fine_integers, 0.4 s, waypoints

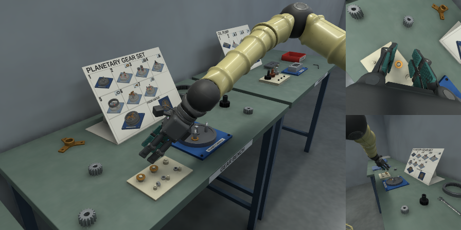R 739 138 85, 53 35 -77, 56 -83 0, 40. Base. Camera 292 634 530, 53 -72 -44, -81 -59 0
73880,13753,8519,-26626,-8073,-9640,3972,0,0,0

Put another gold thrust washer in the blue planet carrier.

73716,13867,4689,-26550,-8106,-9580,3969,27,0,4
